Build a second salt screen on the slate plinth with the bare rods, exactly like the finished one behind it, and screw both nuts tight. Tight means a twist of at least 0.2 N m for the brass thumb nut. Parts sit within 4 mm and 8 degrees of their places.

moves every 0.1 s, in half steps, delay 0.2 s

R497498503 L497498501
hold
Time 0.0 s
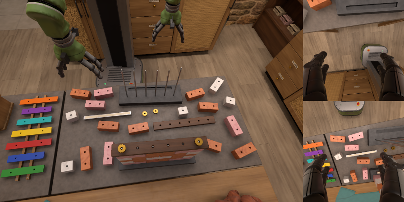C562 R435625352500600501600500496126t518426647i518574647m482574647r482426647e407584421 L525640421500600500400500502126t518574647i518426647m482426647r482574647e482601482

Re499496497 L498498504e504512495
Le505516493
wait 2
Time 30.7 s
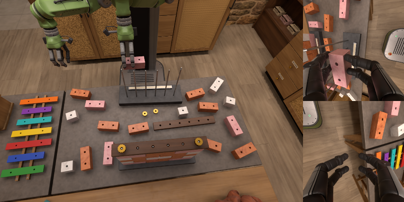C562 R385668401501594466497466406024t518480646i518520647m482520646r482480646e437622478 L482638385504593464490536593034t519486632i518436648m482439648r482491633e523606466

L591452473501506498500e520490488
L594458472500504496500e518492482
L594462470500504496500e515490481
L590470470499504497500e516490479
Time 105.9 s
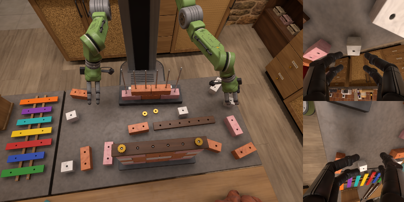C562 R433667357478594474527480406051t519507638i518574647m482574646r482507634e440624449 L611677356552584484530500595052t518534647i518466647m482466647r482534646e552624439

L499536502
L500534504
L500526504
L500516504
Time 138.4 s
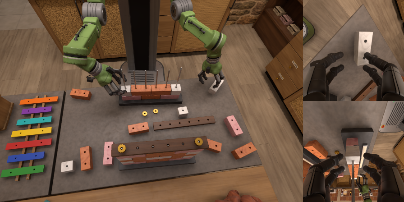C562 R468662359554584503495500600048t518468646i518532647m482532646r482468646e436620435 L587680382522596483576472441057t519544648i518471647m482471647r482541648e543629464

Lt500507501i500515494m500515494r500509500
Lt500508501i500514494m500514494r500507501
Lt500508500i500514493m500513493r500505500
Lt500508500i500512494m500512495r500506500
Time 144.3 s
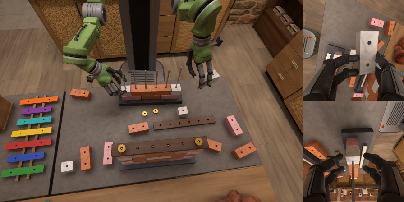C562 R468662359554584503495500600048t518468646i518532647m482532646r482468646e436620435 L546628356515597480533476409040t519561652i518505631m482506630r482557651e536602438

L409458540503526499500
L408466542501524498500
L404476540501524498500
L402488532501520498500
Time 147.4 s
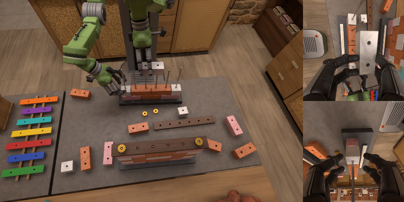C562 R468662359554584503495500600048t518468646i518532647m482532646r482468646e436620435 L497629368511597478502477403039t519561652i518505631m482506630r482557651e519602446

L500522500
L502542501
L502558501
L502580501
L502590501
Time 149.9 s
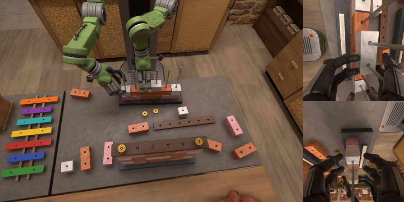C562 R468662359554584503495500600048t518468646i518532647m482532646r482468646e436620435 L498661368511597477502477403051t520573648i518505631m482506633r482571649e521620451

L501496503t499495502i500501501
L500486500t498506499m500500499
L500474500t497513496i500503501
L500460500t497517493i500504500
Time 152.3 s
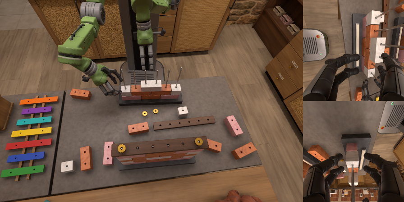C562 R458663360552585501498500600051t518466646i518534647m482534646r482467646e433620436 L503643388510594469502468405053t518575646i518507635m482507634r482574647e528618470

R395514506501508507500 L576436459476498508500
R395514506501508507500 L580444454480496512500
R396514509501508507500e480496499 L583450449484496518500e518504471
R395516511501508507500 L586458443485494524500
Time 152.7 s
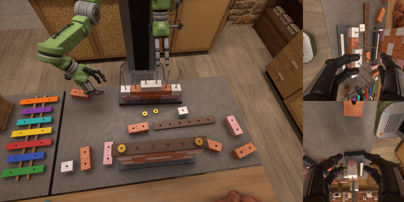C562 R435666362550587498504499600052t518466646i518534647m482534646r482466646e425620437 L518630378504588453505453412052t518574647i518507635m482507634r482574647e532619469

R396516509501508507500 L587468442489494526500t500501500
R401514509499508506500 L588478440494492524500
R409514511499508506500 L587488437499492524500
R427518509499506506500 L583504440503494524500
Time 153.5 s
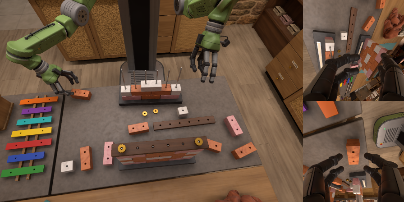C562 R401675365544590494513500599052t518466646i518534647m482534646r482466646e412620436 L553627353477585452530459414053t518575647i518507635m482507634r482574647e547612447

L502608526525494522500
L489602535528494519500
L485596537529496518500
L485588533527498512500
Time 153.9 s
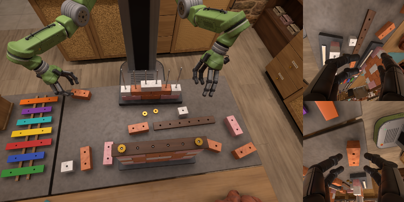C562 R401675365543590494514500599052t518466646i518534647m482534646r482466646e413620436 L555649356465588467538481410053t518575647i518507635m482507634r482574647e550615447

L485578528526500507500
L487556520517500502500
L494526512
L499504506503500499500
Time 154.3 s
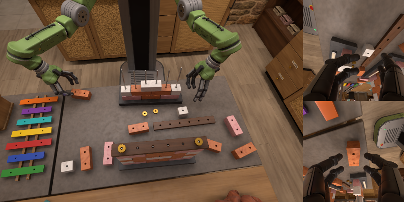C562 R401675365543590494514500599052t518466646i518534647m482534646r482466646e413620436 L552666362460590482540500408053t518575647i518507635m482507634r482574647e550618446

hold
hold
R501510503
R501522503502500501500
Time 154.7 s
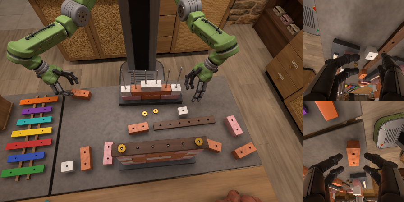C562 R401675365543590494514500599052t518466646i518534647m482534646r482466646e413620436 L552667363460590483540501408053t518575647i518507635m482507634r482574647e550618446

R499530502
R499534502
R499534502
R501532503
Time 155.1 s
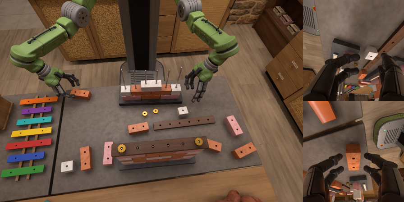C562 R401681365543590495514499599052t518466646i518534647m482534646r482466646e412622435 L552667363460590483540501408053t518575647i518507635m482507634r482574647e550618446

R501524503
R501516503
hold
hold
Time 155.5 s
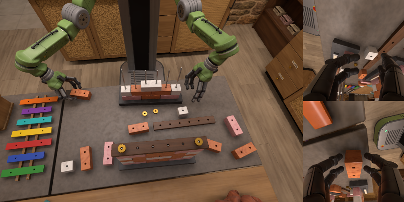C562 R401687365543590495514499599052t518466646i518534647m482534646r482466646e412624435 L552667363460590483540501408053t518575647i518507635m482507634r482574647e550618446

hold
hold
Rt500505500i500495500m500495500r500505500
Rt500510500i500489500m500489500r500510500
Rt500511500i500488500m500488500r500511500
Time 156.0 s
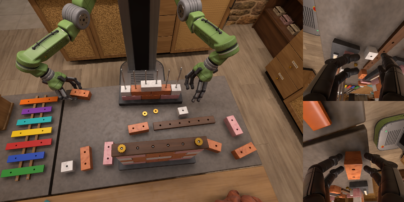C562 R401687365543590495514499599050t518467646i518533647m482533646r482467646e412624435 L552667363460590483540501408053t518575647i518507635m482507634r482574647e550618446

Rt500502500i500495499m500496499r500504500
Rt500511496i500483494m500484494r500516495
R501500503t500522491i500468486m500469487r500531487
Rt500528487i500461480m500462481r500539480
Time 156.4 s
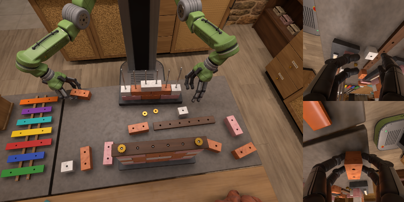C562 R401688365543590495514499599036t518474646i518526646m482526646r482474646e412624435 L552667363460590483540501408053t518575647i518507635m482507634r482574647e550618446

Rt500527488i500462481r500538481
R499492502m500463482
R500484500t500526489r500537482
R500470500
R502458501
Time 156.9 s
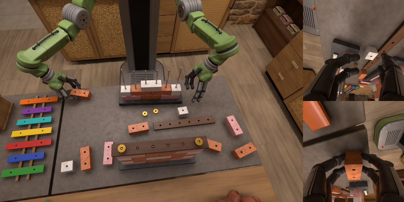C562 R401687365543590495514499599033t518476645i518525646m482525645r482475645e412624435 L552667363460590483540501408053t518575647i518507635m482507634r482574647e550618446

R501446503
R503438504
R501448503
R501474503
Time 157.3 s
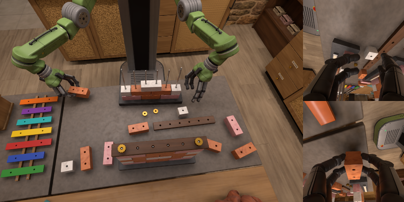C562 R401678365542590494514499599033t518476645i518525646m482525645r482475645e413621436 L552667363460590483540501408053t518575647i518507635m482507634r482574647e550618446

hold
hold
R516466499500498500500e505494498
R533434502500496500500e513486498
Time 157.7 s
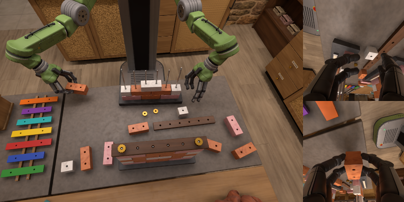C562 R401674365543590495514499599033t518476645i518525646m482525645r482475645e413620436 L552667363460590483540501408053t518575647i518507635m482507634r482574647e550618446

R546414499501494498500
R553408498501494498500
R556408496501494498500
R558412497501494498500
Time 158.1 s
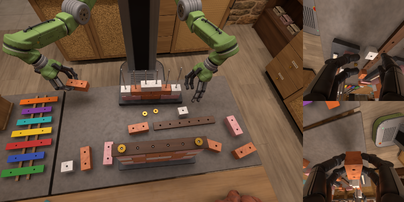C562 R408660364543590496511499599033t518476645i518525646m482525645r482475645e416614436 L552667363460590484540501408053t518575647i518507635m482507634r482574647e550617446

R563414497502492496500
R568416500502492496500
R572420497501494498500
R574426496501494498500
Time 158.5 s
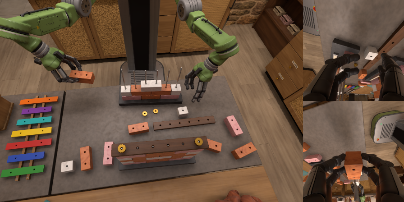C562 R421642363543590498507499600033t518476645i518525646m482525645r482475645e421603435 L552667363460590484540501408053t518575647i518507635m482507634r482574647e550617446

R577428495499494497500
R581432497499494497500
R584436499501494498500e531450493 Le501502498
R588440501501494498500
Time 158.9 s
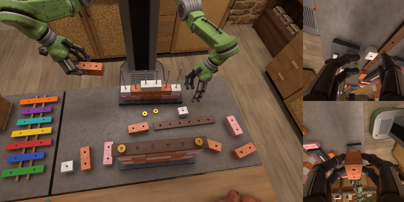C562 R435629362543590500503499600033t518476645i518525646m482525645r482475645e426595434 L552667363460590483540501408053t518575647i518507635m482507634r482574647e550617446

R589448502499494497500
R589462502499494497500
R584486499499494497500
R573514498499496497500e526528484 Le501498498
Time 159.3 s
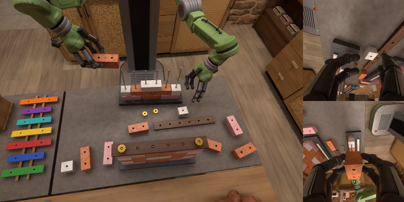C562 R456616361544590502498499600033t518476645i518525646m482525645r482475645e435586433 L552667363460590483540501408053t518575647i518507635m482507634r482574647e550617446

R551526497499496497500
R526526498
R509514500
hold
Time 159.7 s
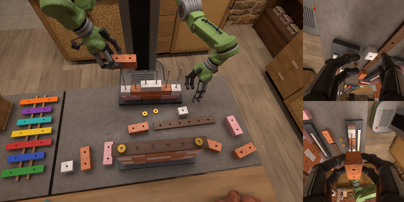C562 R470619360544590503495499600033t518476645i518525646m482525645r482475645e439591431 L552667363460590483540501408053t518575647i518507635m482507634r482574647e550617446

L498498504
hold
R499498502
hold
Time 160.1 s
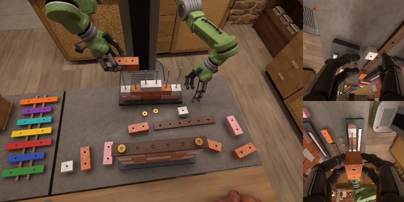C562 R471621360544590503495499600033t518476645i518525646m482525645r482475645e439592431 L552667363460590483540501408053t518575647i518507635m482507634r482574647e550617446

hold
R500496500
R501496498
R500498500
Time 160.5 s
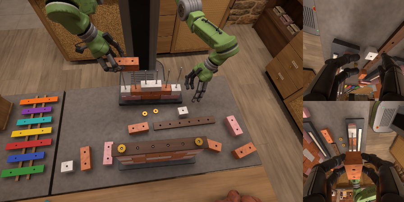C562 R471621360544590503495499600033t518476645i518525646m482525645r482475645e439592431 L552667363460590483540501408053t518575647i518507635m482507634r482574647e550617446

R499504502
R498510504
R498514504
R498514504
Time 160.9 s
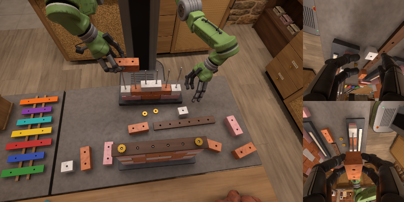C562 R471622359544590503495499600033t518476645i518525646m482525645r482475645e439593430 L552667363460590483540501408053t518575647i518507635m482507634r482574647e550617446

R498514504
R499514502
R499510502
hold
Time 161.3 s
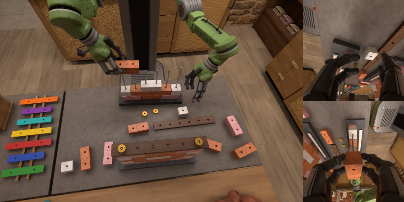C562 R471626359544590503495499600033t518476645i518525646m482525645r482475645e439596431 L552667363460590483540501408053t518575647i518507635m482507634r482574647e550617446

hold
hold
hold
R499508502499502497500
R499522502
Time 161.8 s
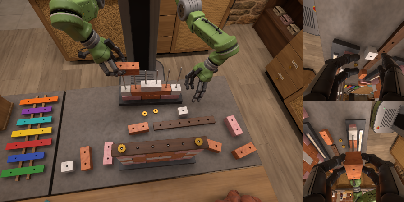C562 R471627359544590503495499600033t518476645i518525646m482525645r482475645e439596431 L552667363460590483540501408053t518575647i518507635m482507634r482574647e550617446

R498540504501500498500
R498556504
R496580503
R498592504
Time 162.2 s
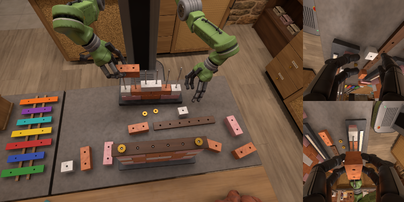C562 R471634359545589503495499600033t518476645i518525646m482525645r482475645e439602432 L552667363460590483540501408053t518575647i518507635m482507634r482574647e550617446

R498584504
R500566504
R500546504
R501532503
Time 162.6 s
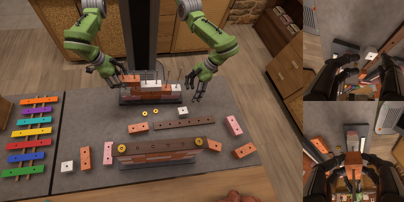C562 R471652359545589504495498600033t518476645i518525646m482525645r482475645e439612433 L552667363460590483540501408053t518575647i518507635m482507634r482574647e550617446

R499518502
R498508504
hold
hold
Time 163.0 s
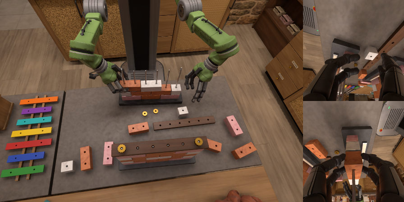C562 R471659359545589503495499600033t518476645i518525646m482525645r482475645e439615434 L552667363460590483540501408053t518575647i518507635m482507634r482574647e550617446

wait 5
R498498504500500500500t500514496i500479493m500480494r500521493
Rt500501500i500499500m500499500r500501500
Rt500499500i500501500m500501500r500499500
Rt500499500i500501500m500501500r500499500
Rt500499500i500501500m500501500r500499500
Rt500498500i500502500m500502500r500499500
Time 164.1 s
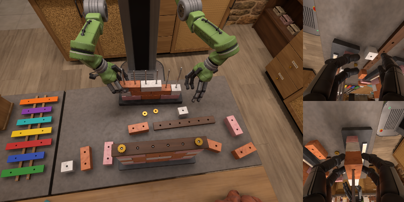C562 R471659359545589503495499600038t518473646i518527646m482527646r482473646e439615434 L552667363460590483540501408053t518575647i518507635m482507634r482574647e550617446

Rt500497500i500503500m500503500r500497500
hold
Rt500499500i500503500m500502500
Rt500499500m500502500r500498500
Rt500499500i500502500
Rt500498500m500502500
Rr500499501
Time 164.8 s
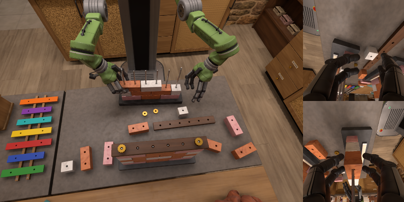C562 R471659359545589503495499600047t518468646i518532646m482532646r482469646e439615434 L552667363460590483540501408053t518575647i518507635m482507634r482574647e550617446

Rt500499501
Rm500501501
R496488503 L513502498t500493500i500459512m500459512r500495500
R488472501 L535508489t500487500r500489500
R478460500499502502500 L558514481497500501500t500487500r500489500
R465458498503506504500 L575520478t500487499r500490499
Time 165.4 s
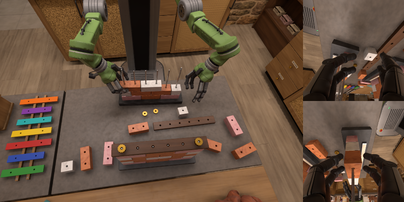C562 R470657359545589503495499600048t518468647i518532646m482533647r482468647e438614434 L555668362460590484540501408072t518568647i518479645m482480645r482568647e551617444

R452464497505512507500 L582522477t500486500r500489500
R441470496509518514500 L583520476t500484500r500489500
R432478496510522516500 L575516478498500499500t500484500r500488500
R430480495509526518500 L561512482t500487500r500489500
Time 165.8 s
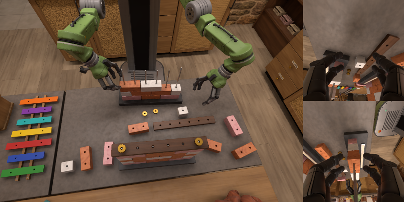C562 R460649359540592502504496600048t518468647i518532646m482533647r482468647e436609433 L572673356459590483539501408067t518549647i518466647m482466646r482554647e561613435

R429484497509526518500 L540508489t500490500r500489500
R428484496509526518500 L517502498t500495500r500488500
R427484498509528518500 Li500504500m500504500r500497500
R427482498506528519500 Lt500491498i500513497m500513498r500489498
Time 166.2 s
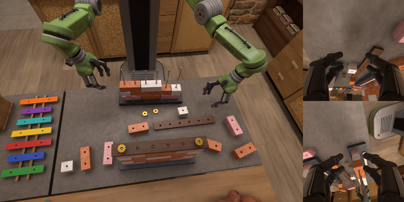C562 R445646357529596502524491597048t518468647i518532646m482533647r482468647e433604432 L581675353458589483539500408053t518535647i518466647m482466646r482540647e568609430

R429484497504528518500 Lt500499500i500499500m500499501r500496500
R429486497503528520500
R428486499503528520500 Li500493501m500493501
R428484500503530520500
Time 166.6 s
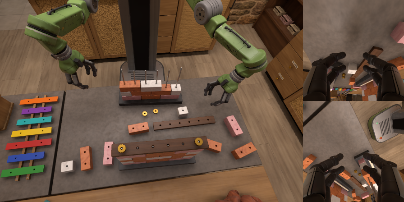C562 R429643356516599501545492589048t518468647i518532646m482533647r482468647e430600430 L581675353459590482539500408048t518532647i518469646m482469647r482534646e567610430

R426484499501530519500
R428484499500528518500
R446488499500522513500
R475492500
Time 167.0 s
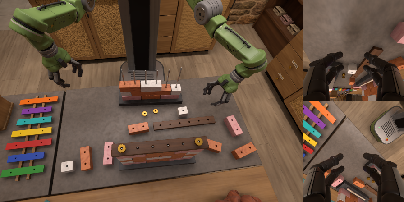C562 R413640356503600501564498577048t518468647i518532646m482533647r482468647e426598429 L581675353459590482539500408051t518534647i518466646m482466647r482534647e567610430

L499498502
hold
hold
R499500502
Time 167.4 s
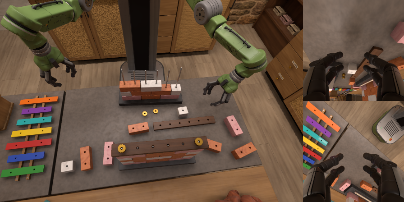C562 R410639355500600500568500574048t518468647i518532646m482533647r482468647e426597429 L581675353459590482539500408051t518534647i518466646m482466647r482534647e567610430

hold
L497498501
hold
hold
hold
